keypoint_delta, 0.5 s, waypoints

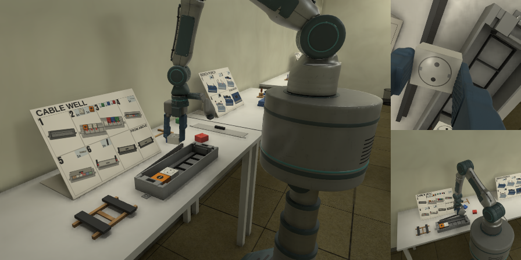R -58 375 956, 0 100 1, 94 0 -33, 49. Base. Camera 469, 0 34 94, 100 0 0

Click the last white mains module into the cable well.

R516514370517499504482499490 B500500500
